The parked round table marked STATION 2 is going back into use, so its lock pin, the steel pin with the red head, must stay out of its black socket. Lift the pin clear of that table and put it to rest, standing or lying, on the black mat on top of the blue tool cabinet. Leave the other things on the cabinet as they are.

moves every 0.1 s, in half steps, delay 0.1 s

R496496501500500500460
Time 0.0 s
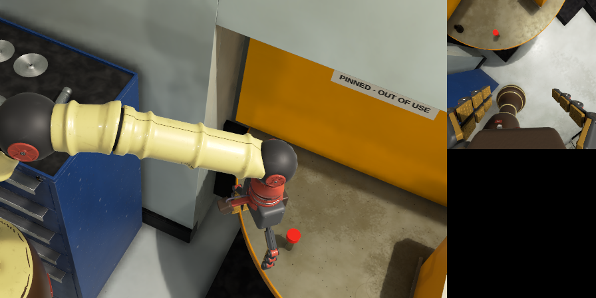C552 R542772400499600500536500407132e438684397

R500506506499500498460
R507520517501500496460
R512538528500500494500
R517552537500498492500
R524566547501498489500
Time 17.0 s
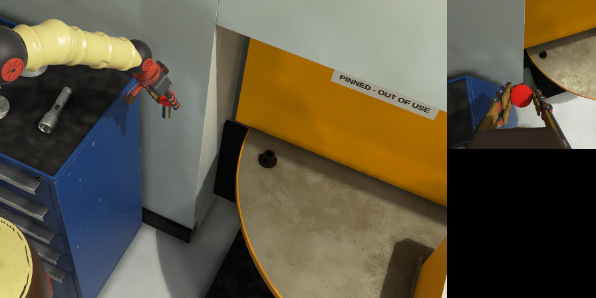C552 R485807531527590534579500439041e411686437

R403448554501480502500
R401454554501480502500
R399462555501480502500
R396474558500480500500
R394486558500478500500
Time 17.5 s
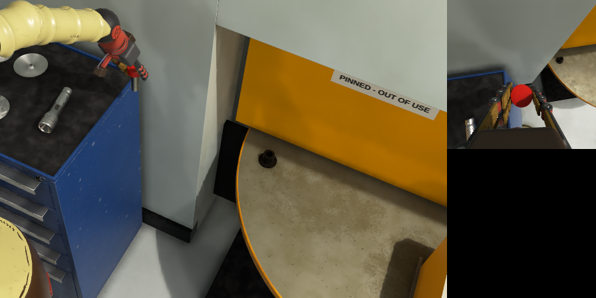C552 R460796545521590537588500452041e401682438

R396506558501478502500
R401522554502480501500
R417540545502484501500
R435550536501488502500
R455550524501490502500
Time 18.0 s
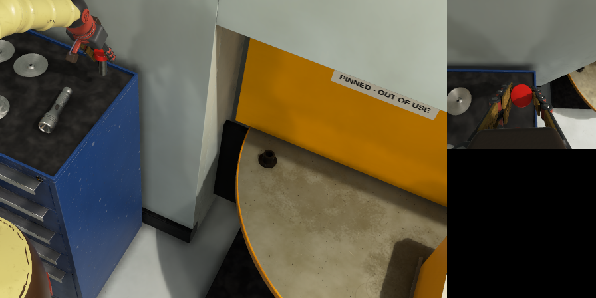C552 R438801558515590540594499466041e397685444

R469546515
R481532506502496499500
R488522501
R494508500
hold
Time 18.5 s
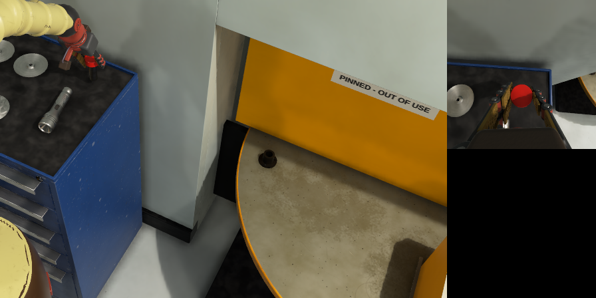C552 R431812563513590541596500471041e397689451

hold
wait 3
R501494496
hold
hold
hold
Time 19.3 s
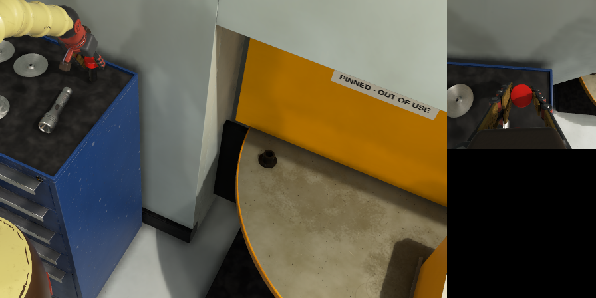C552 R431813563513590541596500471041e397689451

R499496498
R498502499
R499506496
R499508496
R499506496
R499506496
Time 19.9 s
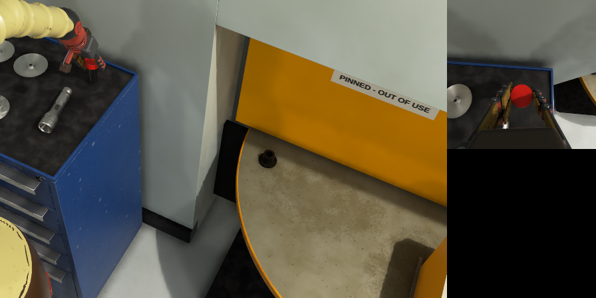C552 R431815563513590541596500471041e397690452

R499506496
R499508496
R497508497
R497508497
R499494496
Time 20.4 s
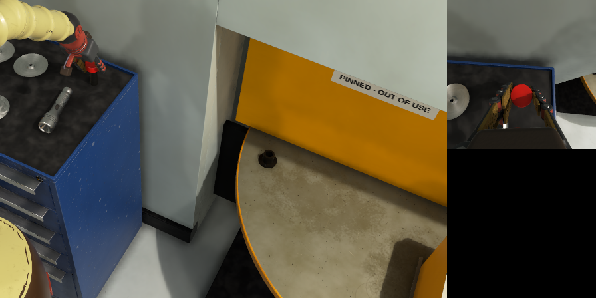C552 R431817563513590541596500471041e397691453

hold
hold
hold
hold
hold
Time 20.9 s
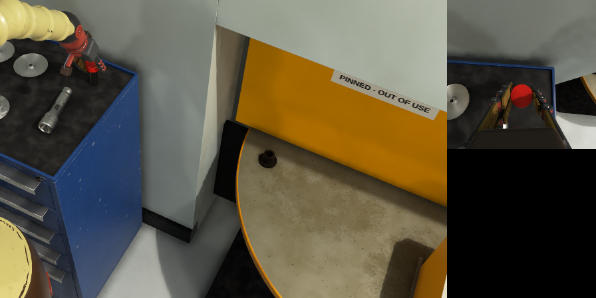C552 R431817563513590541596500471041e397691453

R497496497500500500520
hold
hold
hold
hold
hold
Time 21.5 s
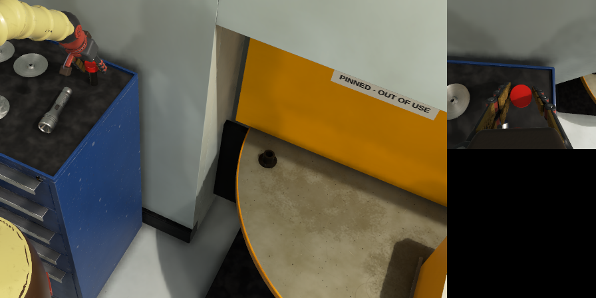C552 R431817563513590541596500471054e397691453

hold
hold
R499494496500500500519
R497484490
R495470485
R493452477
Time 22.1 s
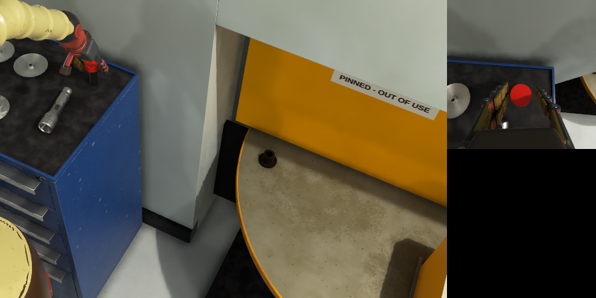C552 R431815562513590541596500471064e397690451

R492440471
R490428467
R490422467
R491422469
R492430473
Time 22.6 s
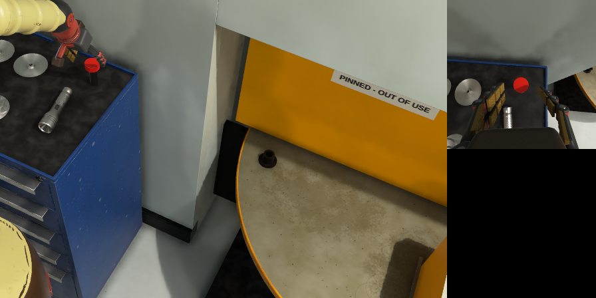C552 R429800555513590542596500471081e394683441

R493444477
R495456483
R497474490
hold
hold
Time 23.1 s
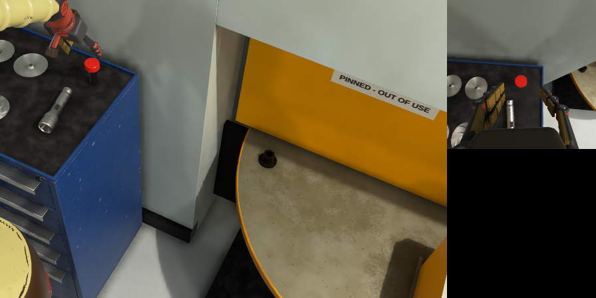C552 R428789551513590541596500471081e391679433

hold
hold
hold
hold
hold
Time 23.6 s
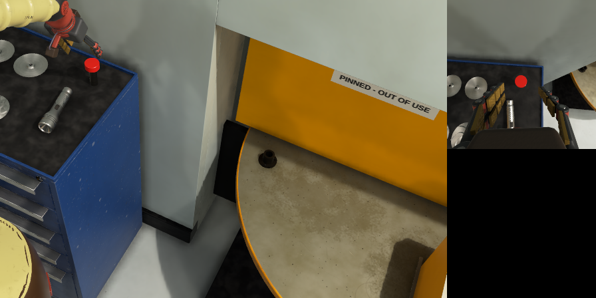C552 R428789551513590541596500471081e391679433

hold
hold
hold
hold
hold
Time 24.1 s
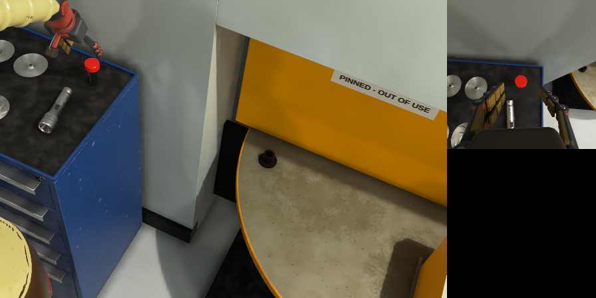C552 R428790551513590541596500471081e391679433

hold
hold
hold
hold
hold
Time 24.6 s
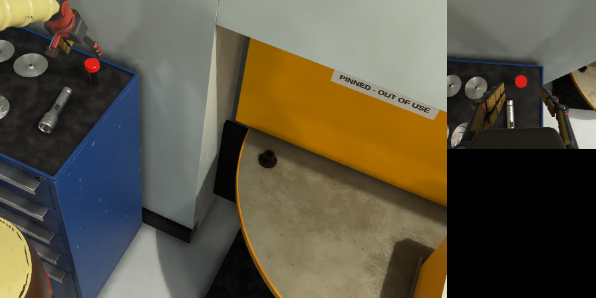C552 R428790551513590541596500471081e391679433

done
